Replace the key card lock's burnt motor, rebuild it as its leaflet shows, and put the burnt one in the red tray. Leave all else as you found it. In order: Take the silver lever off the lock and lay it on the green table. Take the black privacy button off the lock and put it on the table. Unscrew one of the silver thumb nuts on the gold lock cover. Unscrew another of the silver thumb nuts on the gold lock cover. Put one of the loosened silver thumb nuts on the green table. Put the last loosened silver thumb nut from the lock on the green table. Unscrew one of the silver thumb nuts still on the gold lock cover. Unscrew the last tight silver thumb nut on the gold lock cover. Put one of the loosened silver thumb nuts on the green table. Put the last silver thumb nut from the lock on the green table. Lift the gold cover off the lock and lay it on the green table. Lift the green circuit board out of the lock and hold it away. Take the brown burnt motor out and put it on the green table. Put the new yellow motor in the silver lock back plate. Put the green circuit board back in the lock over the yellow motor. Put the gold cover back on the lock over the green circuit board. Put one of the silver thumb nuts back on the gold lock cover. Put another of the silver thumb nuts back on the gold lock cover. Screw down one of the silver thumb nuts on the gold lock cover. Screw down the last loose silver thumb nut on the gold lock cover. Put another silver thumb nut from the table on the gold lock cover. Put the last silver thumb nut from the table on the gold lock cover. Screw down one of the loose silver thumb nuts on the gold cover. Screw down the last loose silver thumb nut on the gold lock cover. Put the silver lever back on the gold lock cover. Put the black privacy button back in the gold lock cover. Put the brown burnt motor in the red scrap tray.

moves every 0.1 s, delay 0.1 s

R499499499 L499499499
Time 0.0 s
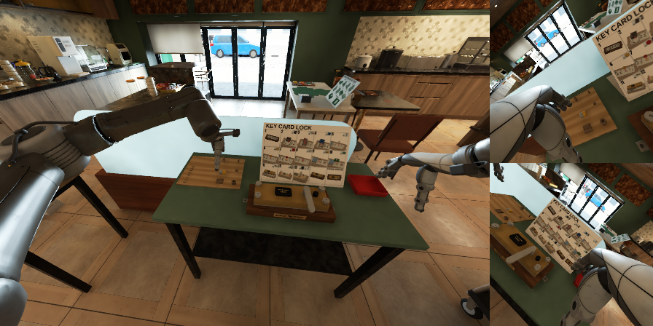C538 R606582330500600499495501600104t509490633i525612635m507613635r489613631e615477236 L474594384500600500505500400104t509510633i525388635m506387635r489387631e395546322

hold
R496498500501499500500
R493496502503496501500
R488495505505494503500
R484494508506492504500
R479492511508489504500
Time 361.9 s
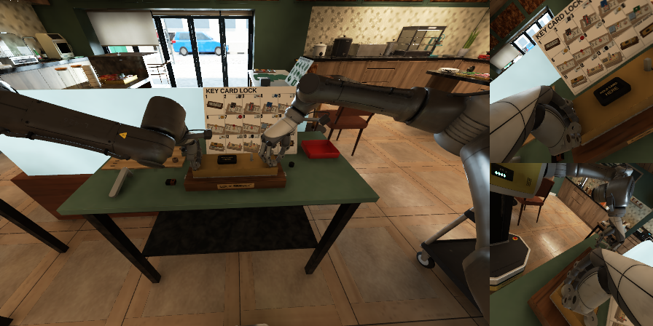C538 R524584366502600500404501471016t516534634i526567636m506566635r489544564e610530320 L456585363499600500504500400017t515469634i526435636m506435635r489456566e381509301

R500499499501537501500t501517495m500493497r500501497 L499499499500536499500t501485496r500499497
R501499499501537500500t501517495m500494497r500501498 L499499499500536499500t501485496r500499497
R501500499501536500500t501517495i499489496r500501499 L499500499500536499500t501485496
R500500499501536501500t500517495r500502499e506484488 L498500499499537499500t501485496r500499498
R500500499501536501500t500517495 L498500500499536499500t501485496
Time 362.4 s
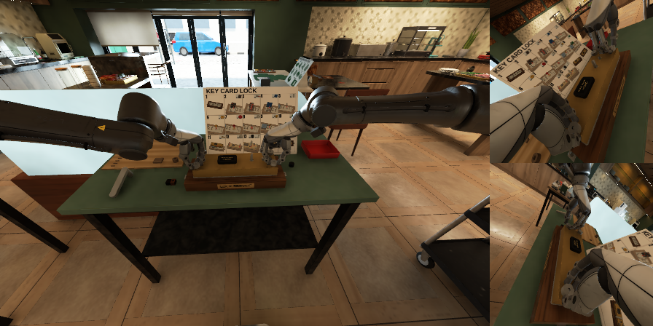C538 R525585367501600499408502538016t516534634i526567636m507566635r489546561e619521310 L456585363499600500440499420017t516468634i526435636m506435635r489455561e372510293

R500500498500536500500t500517495i498490497 L498500500500536499500t500486496r500498499
R500500499501537500500t500517495 L498500500500536500500t500486496
R499500499501537500500t500517495 L499500499500536500500t500486496i498511496
R499499499501537500500t500517495i497490497 L500499499499537500500t500487496i498512495
R499499499501536500500t500517495 L500500499499537499500t500487496i498512496m500507498e511524524
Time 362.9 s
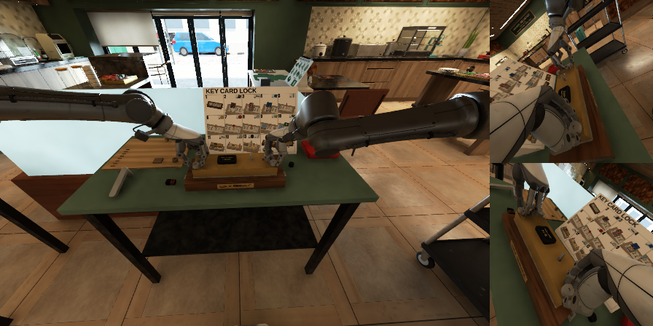C538 R525584367500600499452501588016t516534634i527567636m507566635r489547560e619520309 L456585364499600501403500474016t516467634i526434636m506436635r489453560e372514296

R499499499501536499500t500517495 L499500499499537499500t500487496
R499499500500537499500t500518495e471493520 L499499499499537500500t500487496m500506498
R499499500500537499500t500517495 L499500499499537501500t500487496
R499499499500537499500t500518494m500495498 L499500499499537501500t499488497m500507497e527515527
R499499499500536498500t500518494 L499500499499537501500t499488497
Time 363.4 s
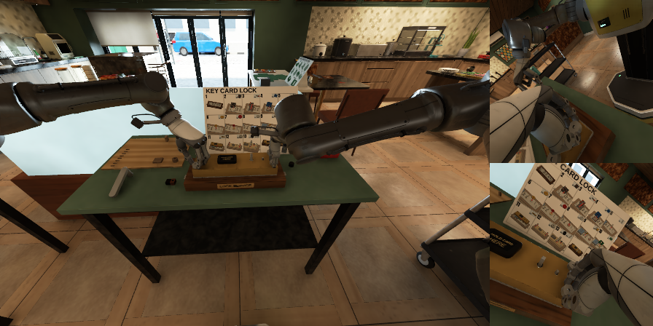C538 R525584366498600500518501598016t516533634i526566636m507565635r489547560e608518317 L456585364500600501409500542016t516467633i526433636m506436635r489453560e380525308

R499499500500536498500t500518494 L499500499499536501500t499488497e531509524
R499499500500527498500t500518494 L498499499499527501500t499487496
R499499499500513499500t500518494 L498499499499513501500t499487496
Rt500518494 Lt499487496
Rt500518494 Lt499488496i498513495
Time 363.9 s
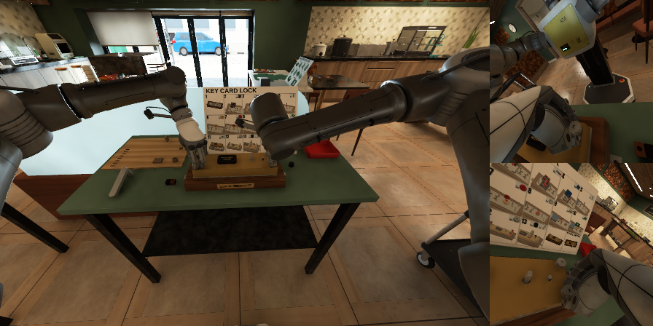C538 R525584366499600500559501581016t516533634i526566636m507565635r489547560e595515324 L457585363501600500436500577016t516467634i526433636m506436635r489453560e391528317

R499499500t500518494 L499499499500500500500t499488496
Rt500518495 Lt499487496
Rt500518495 Lt499487496i498512496m500506497
Rt500518494 Lt499487496
Rt500519494m500496499 Lt499487496
R499499500500499499500t500511497i499495498m500498499 L498499499500499500500t499493498i498507498m500503499
R499499500500498499500t500501500i500499500m500499500 L498499499500498501500t500499500i500501500m500501500
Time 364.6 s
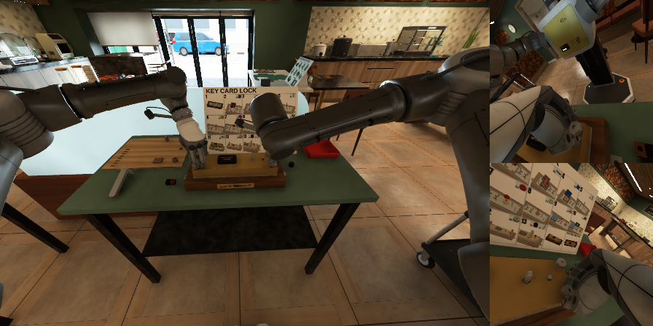C538 R525584366499600500559500581017t516533634i526566636m507565635r489547560e594515324 L457585363501600500436500577016t516467634i526434636m507436635r489453560e391528317

R499499500500496499500t500499500i500501500m500501500 L498499499499496501500t500501500i500499500m500499500
R499498500500493500500 L498499499499493501500
R499498500499489500500t500500499i500501500m500501500 L499498499500489500500t500501500
R500497499499485500500i500502500m500501500 L499497499500484500500t500501500i500500499m500500499
R500496499500477500500t499496500i500505500m500505500 L499497499500476500500t499504500i500496499m500497499e485493488
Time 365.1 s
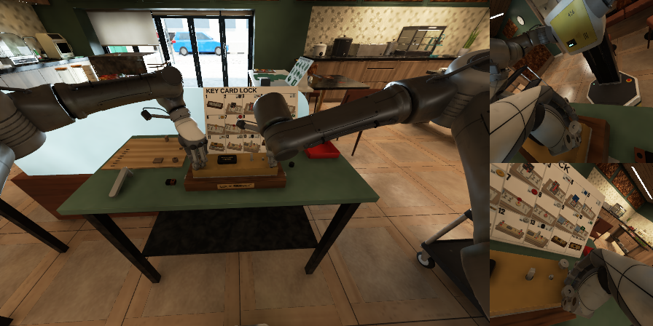C538 R525584366500600499548501588021t515530634i526567636m507567635r489547560e597516323 L457585363500600500427500568021t515469634i527432636m507433636r489453560e389528316

R500497499500465500500t499494500i500508500m500509500r500498505 L500498498500465500500t499506500i499492499m500492499r500502505
R501499498500456500500t499495500i500506500m500508500r500497507e538509479 L500497498500457500500i499492500m500491499r500503507
R502499498500453501500t500499500m500504500r500497507 L500498498500453499500t500501500i499497500m500495500r500503507
R502499499500453501500r500499506 L500498499501452499500r500501505e479476470
R501499499500453501500 L500498499501452500500m500501501r500500504
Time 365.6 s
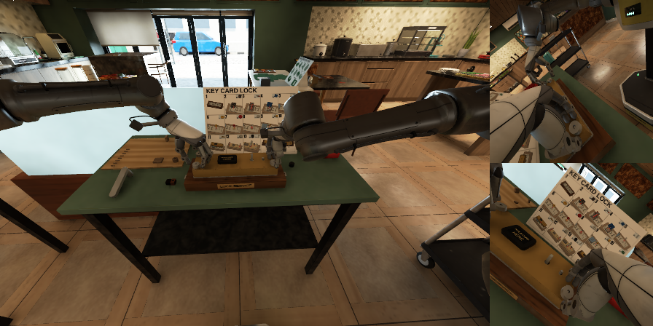C538 R525583366501600499478501598034t514525634i526575636m507576635r489544568e612519314 L456584364499600499400499503034t515474634i525424635m507423635r489456568e377521304

R501500499500455502500e517500485 L500498499501455499500r500500503e495467476
R501499500500460502500r500500501 L500498498501459499500m500501500e503464481
R501499500500463501500 L500498498501463499500
R501499500500463501500 L501499497501463499500e500494495
R500499500499463501500e495515511 L501500497501462500500e493514502
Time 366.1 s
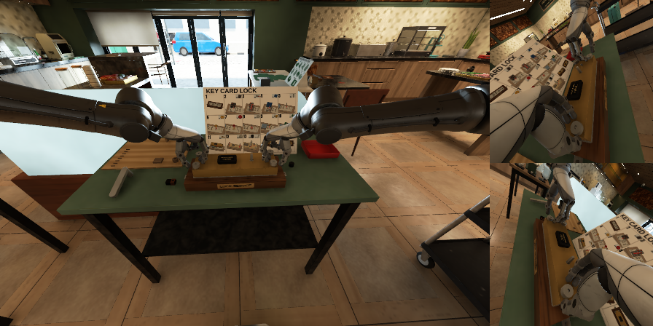C538 R525584367501600500416501554034t514526634i526575636m507576635r489544571e620518307 L456584364499600499426499433033t515473634i525424635m507425635r489456571e375504293

R498499500499460500500 L501500499501459500500
R499500499499456500500 L501499500501456499500
R499499498499454500500 L501498499502454500500
R500499498499453500500 L501499499501453500500e529493525
R500499498498453500500 L501500499501453500500
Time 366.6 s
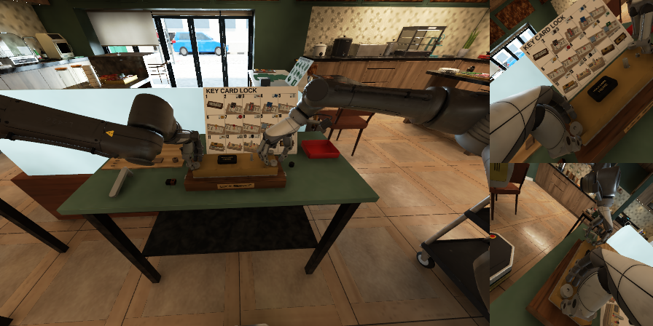C538 R524583367501600501402501479034t514526634i526575636m507576635r489544571e615528315 L456584363500600500496500400033t515473634i525424635m507425635r489456571e376508297

R499499498498453499500 L501499500500453501500e543487528
R499500498499458499500 L500500500500458502500
R499501498499469499500 L500500499500468502500
R500502498499481499500 L501501498500480501500
R499500498499491499500 L501500498500491501500
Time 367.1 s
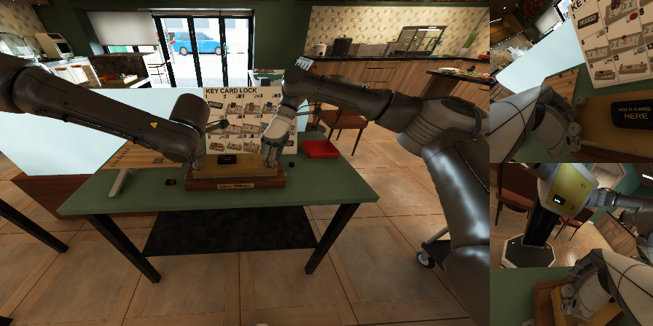C538 R524584366500600501440500420034t514526634i526575636m507576635r489544571e599535327 L456585363501600500563500422033t515473634i525424635m507425635r489456571e394503308

hold
hold
R500500499500500499500
Rt501503500i500496500m500497500 Lt500498500i500502500m500503500
R500499499t501505500i500494500m500495500 Lt500497500i500503500m500504500
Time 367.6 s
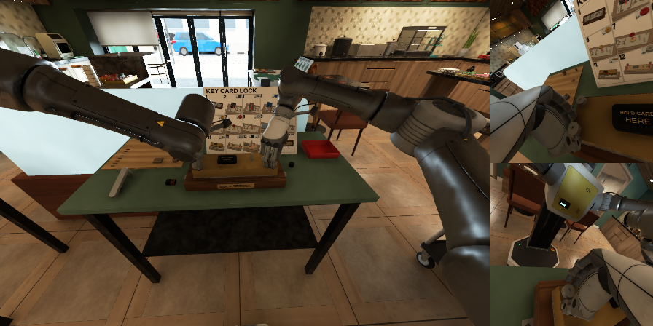C538 R524584366501600500444500417033t514526634i526575636m507576635r489544571e596536328 L456585363500600500566500425033t515473634i525425635m507425635r489456571e397502310

Ri500494500m500495500 Lt500497500i500503500m500504500
R500499499501501500500t501504500i500494500m500495500 L500499499500501500500t500497500i500503500m500504500
Rt501504500i500494500m500495500 Lt500497500i500503500m500504500
R500500499500502500500i500498499m500495500 L499499499500501500500i500503500m500504500
R499500499t500499500i499497499m500499500e498497500 L499499499500502500500t500502500i500503500m500505500
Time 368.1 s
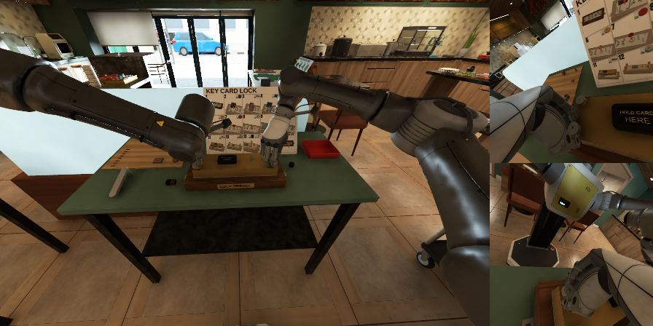C538 R524584366501600501443501418020t515532634i526568636m507568635r489544571e597536328 L456585363500600500565500424023t515470634i525430635m507432635r489456571e396503310

R500499499500503500500t500507498i499494498m500497498r500500499e499496500 L499500500500504500500i500503500m500505500
R500498499500506500500t501515495i498490497m499494497r500500497e503501499 L500499500500506500500i500503500m500502500
R500499499500509500500t502519494i498489497m499493497 L500499499500509500500i500503500m500499500
R501499499500516500500t501518495r500500497 L500499498500516500500i500504500
R500499499501527500500t501513496i499490497m500495498r500500497e521495488 L500499498501526499500e477507487
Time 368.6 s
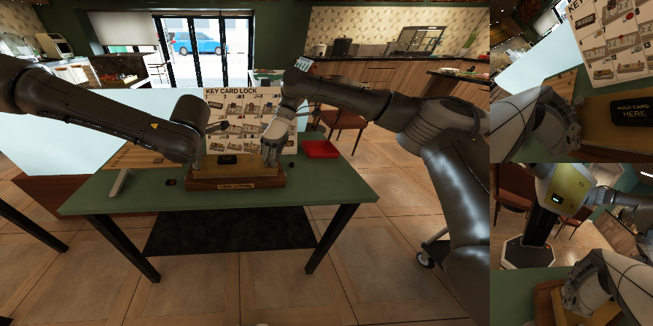C538 R524585366501600500433501425017t516534634i526567636m506566635r489544568e599535327 L456585363499600500555500417022t515472634i525434635m507434635r489456571e394503308

R500499499501534500500t501515496i498489497m500494498r500500497 L500499498500534499500t500493499i500502499m500504499r500500499
R501499499500537501500t501517494i498488496m500493497r500500497 L500499498500537499500t501485497i499505498m500508497r500500497
R501499499500538501500t501520493i497488496r500501497e526488479 L500500499500538499500t502479494i498509497m499511495e470510480
R500499499501538500500t501520493r500501497 L500499499500538499500t501481494i498509497r500500497
R500499499501538500500t501520493 L500499499500538499500t501481494i498510497m499512496r500500497
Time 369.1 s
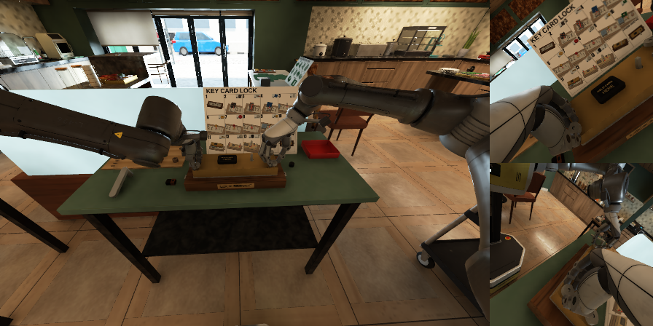C538 R524584366502600499402502480016t516534634i526567636m506566634r489544563e612530318 L456585363499600499495499400017t516468634i525435635m506435635r489456568e380507300

R500499499501538501500t501520494r500501498 L500499499500538499500t501481494r500500497
R500499499501538501500t501520494i498487496 L499499499500538499500t501481494i499511496r500500497e491498488
R500499499501537501500t501520494r500501499 L499499499500537499500t501481494r500499497
R500499499501537501500t501520493r500501499 L499500500500537499500t501482494i498511496m501511495r500499497
R500499499501536500500t501520493i498488496 L499500500500536499500t501482495r500499497
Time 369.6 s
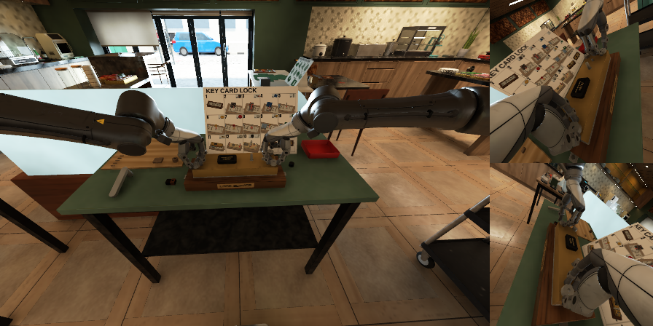C538 R524584367501600499412502548016t516533634i526566636m506565634r489546561e620521309 L456585363499600500431499427015t516467633i526435635m506436636r489456563e373507292

R500499499501536500500t501520493 L499499500500536500500t501482494r500499498
R500499499501537500500t501520493e494502507 L499499499499536500500t500482494
R499499499501538500500t501520493 L500499499499537499500t500482494r500498499
R499499499501538500500t500519493 L499499499499538499500t500482494
R499499499500532500500t500520493 L499499498499533500500t500482494
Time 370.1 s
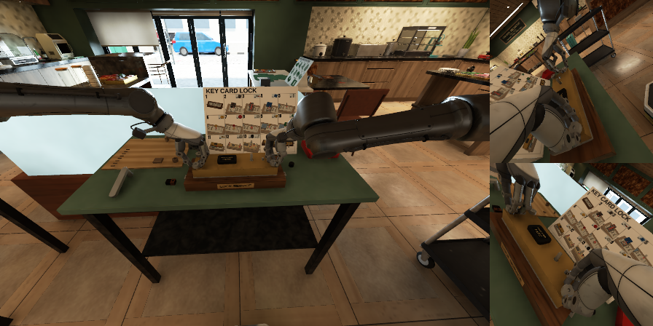C538 R525584366500600499463501593016t516533634i526566636m506566634r489546560e618521310 L456585364500600501401500486016t516467633i526434635m507436636r489453561e374514298

R499499500500517500500t500520493 L500499498499518500500t500482495
Rt501521493m500494498 L500499498499506500500t500482495
R499499499500501499500t501521493m500495498 Lt500482495
Rt501521493 Lt500482494
Rt501521493 Lt500482494
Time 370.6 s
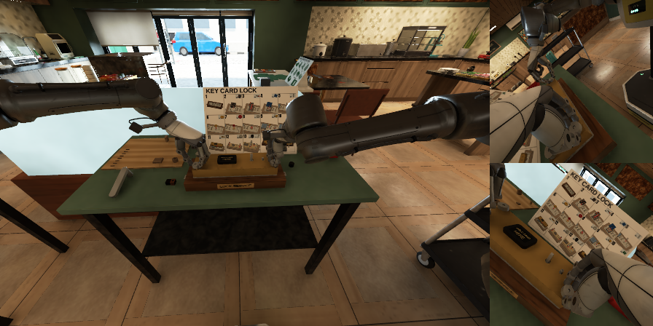C538 R525584366500600500485500599016t516533634i526565636m507565634r489546560e614521314 L456585364500600500400500509016t516467634i526434635m507436636r489453560e376521303

R499499499500504500500t501521493 L499499498500504500500t500482494
R499499500500514500500t501521493e488496508 L499499498500514500500t500482494e510505512
R499499500500523500500t500521493 L499500498499523500500t500482494
R499499500500526500500t500521493 L499500498499527500500t500482494
R499499500500527500500t500521493 L499500498499527500500t500482494
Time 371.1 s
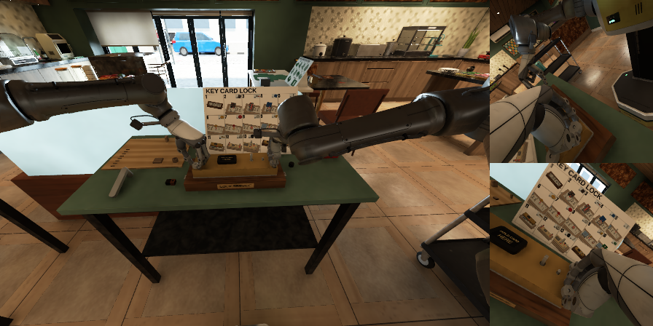C538 R525584366499600500508500600017t516532634i526565636m507566634r489546560e610520317 L456585364500600500405500532016t516467634i526433635m507436636r489453560e379523306

R500499499500527499500t501522493i498491497e473494514 L499500497499527501500t500483495i498513496e522508519
R500499499499527499500t501522493 L498499497500527501500t500483495
R501499499499527499500t500522492m500493497 L498499497500527501500t499484495m500509496
R501499499500523499500t500521493 L498499497499523501500t499484495i498515495
R501499499500513499500t500521493 L497499497499513501500t499484495m500508496
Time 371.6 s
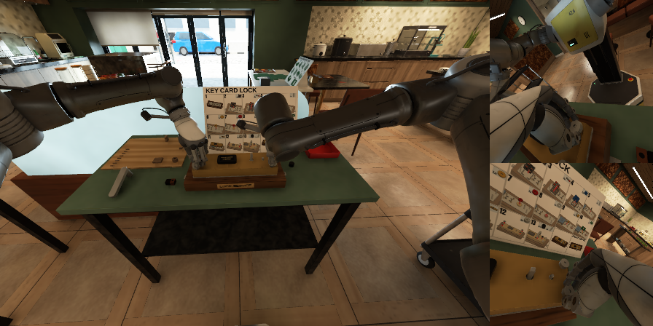C538 R524584366499600500553500585015t516533634i526563635m507566634r489546560e597517323 L457585364501600500431500572015t516466633i526432636m507438635r489453560e389527315

Rt500521493 L497499497t499484495
Rt500522493 Lt499483494
Rt500522492 Lt499483494
R500499499500500500500t500521492 L500499499500500500500t499483494m499507496
Rt500521492 Lt499483495
R500499499t500521493 L499499498t499483495m500506497
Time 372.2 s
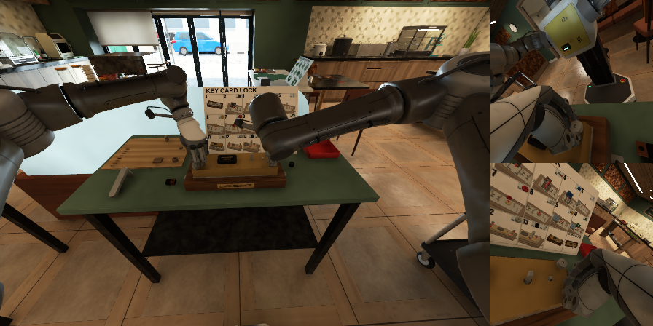C538 R525584366499600501558500581015t516533634i527564635m507567635r489546560e595517324 L457585364501600500436501576014t516466633i526433636m506439634r489453560e392528317

Rt500520493 Lt499483495
Rt500521493 Lt499483494
R500499499500500500500t500521493 L500499499500500500500t499482494
Rt500521493 Lt499482494
Rt500521493 Lt499483495m500505498
Rt500520493 Lt499483495
Rt500513496i498495498m500495498 L499499498t499489497i498509497m500503498
R501499499t500502500i500499500m500499500 L497499498500501501500t500498500i500502500m500501500
R501499499499502499500t500499500i500501500m500501500 L496500498t500501500i500499500m500499500
R501499499 L496500498500501501500
Ri500501500m500502500 L497500498500501501500i500500499m500499499
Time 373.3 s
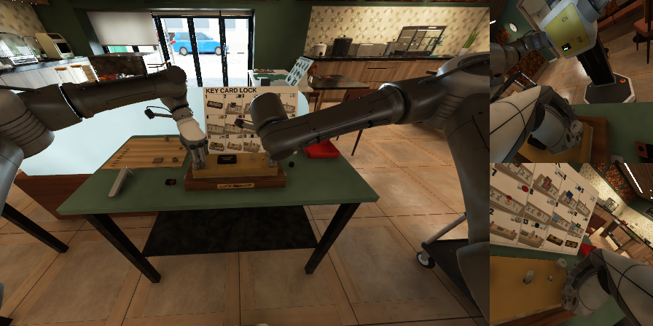C538 R525584366500600500558500581018t515531634i527565636m507567635r489546560e594517324 L457585364501600500436500576017t516468634i526431636m507438635r489453560e391528317

R501499499500500500500t500500499 Lt500501499i500500499
Rt500497500i500504500m500504500 Lt499504500i500497500m500497500
Rt499494500i500510499m500506500r500498504 Lt499508500i499492500m500489500r500502504
R500495499t499494500i499509499r500497507 L499495498t499507501m500486500r500501505
R501484501t500498500i499505500r500497507 L498484498i500496500m500488500r500501506
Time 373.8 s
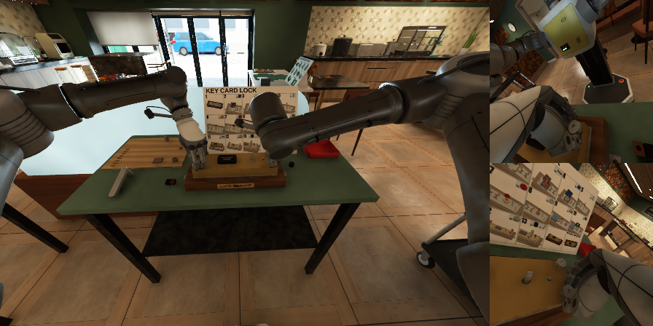C538 R525584366500600500559500581027t515528634i527570635m507572635r489546561e595517324 L456585363500600500436500577027t515472633i526427636m507431635r489454561e391528317

R506476505500496500500r500499506 L492476498501499500500t500500501m500497500r500501506
R517476514500489500500r500500504 L478477499502494499500t500499500
R526483522500484500500 L465484500503489498500i500501500r500502504e476492482
R530492526500483500500r500500502 L456492500504486498500r500501502e469494475
R531498527501482501500 L453496500504484498500e467498471
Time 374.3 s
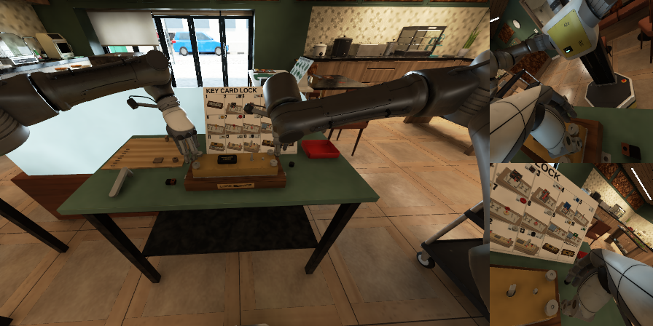C538 R531575372500600499547501588033t515526634i526576635m507575635r489543570e603514319 L448576364501600503430499571036t514475634i526423636m507422635r489456570e384524311

R531500526501482501500 L453498500505483498500e468501470
R530504524501482500500 L454498499505483498500e471500470
R526514522501482500500 L455498499505484498500
R519525517501482501500 L455499498505484498500
R511534510501482501500 L454499499505483498500
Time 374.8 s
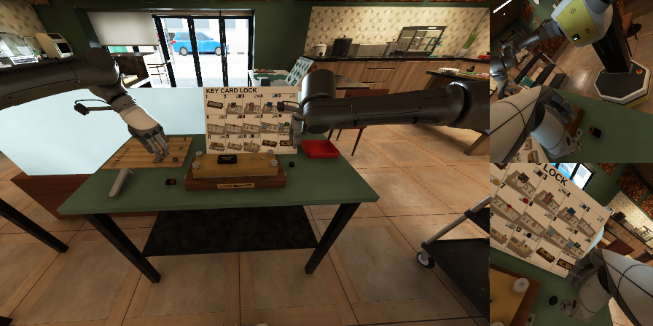C538 R547577386501600499516501599033t515526634i526575635m507575635r489543571e617520311 L423575365503599512411497546036t514475634i526424636m507423635r489456571e367523294

R505535503501485501500e509518498 L454499498505483498500e481500470
R502530500 L454499498505483498500e484498471
R501521498500498500500 L455500497505484498500
R500511498 L456505497505484498500
L461513498505484499500
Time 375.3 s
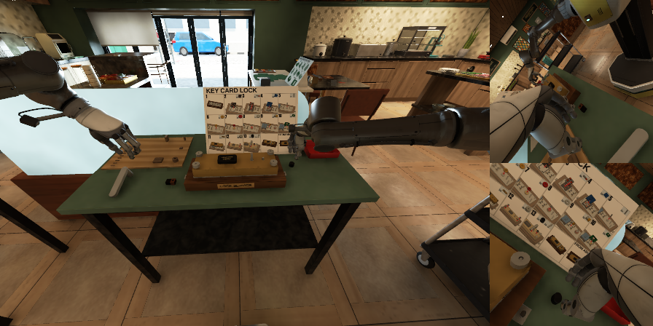C538 R550593389500600499496501600033t515526634i526575635m507575635r489543571e622528309 L398575365502598522401498516036t514475634i526424636m507423635r489456571e356523276

L474524499504487499500
L487530500503491499500
L496528500
L500520499
L502509499
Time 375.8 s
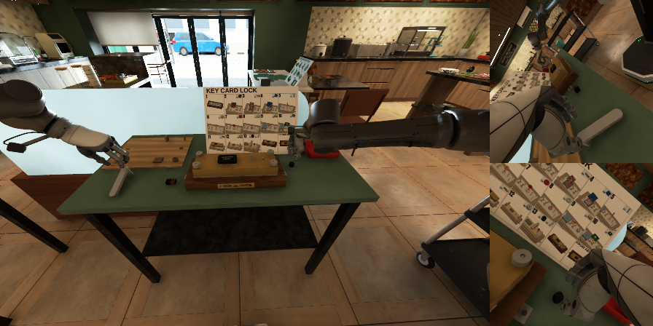C538 R550593389500600499495501600033t515526634i526575635m507575635r489543571e622529309 L385587365499596527400500496036t514475634i526424636m507423635r489456571e352527268

hold
L501498499
hold
R501504499 L500503500e502498504
R502514500501500501500 L499513502
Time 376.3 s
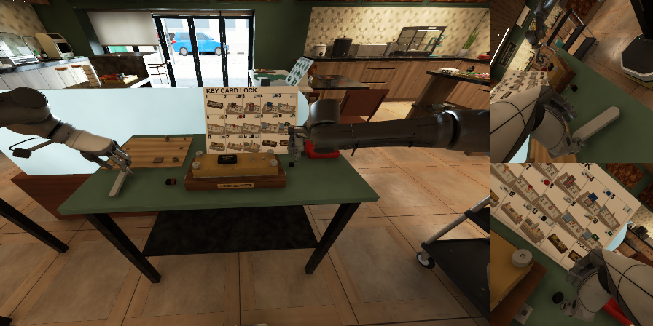C538 R550593389500600499495501600033t515526634i526575635m507575635r489543571e622529310 L385590365499596528400500496036t514475634i526424636m507423635r489456571e351528268

R502522500 L499519505500500499500
R502522500 L500519505
R501515499 L501514503
R501506499 L501506501
hold
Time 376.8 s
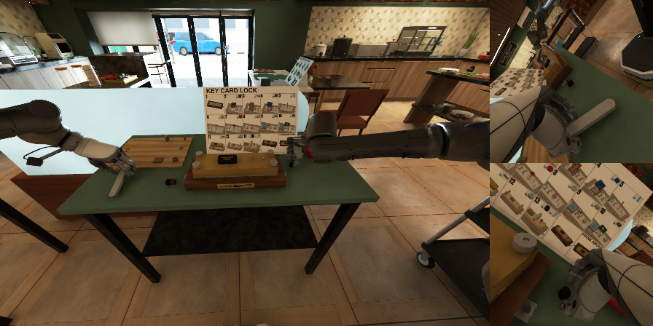C538 R550603389500600500495500600033t515526634i526575635m507575635r489543571e623534310 L385598367500596527400501496036t514475634i526424636m507423635r489456571e352530271

hold
hold
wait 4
Rt500501500i500497500m500498500 Lt500498500i500504500m500502501
R500500499t501504500i500495500m500496500 Lt501496500i500506499m500504500
Ri500495500 Lt501496500i500506500m500505500
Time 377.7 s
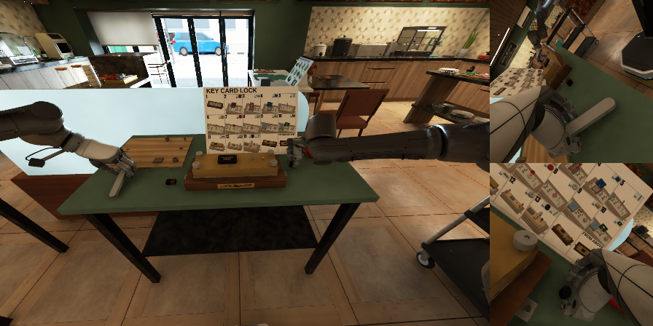C538 R550603389500600500495500600032t515526634i526575635m507574635r489543571e623534310 L385599368500596528400501496035t514475634i526425636m507423635r489456571e352531272

R501500498i500495500m500496500 Lt501496500i500505500m500505500
R501499498t500503501i500495500m500496501 Lt501496500i500504500m500505500
Ri500495500m500496501 Li500506500m500505500
Rt501504500i499495500m500495500 Lt501496500i500501500m500505500
Rt501505500i499495500m500494500 Lt500501500m500505500
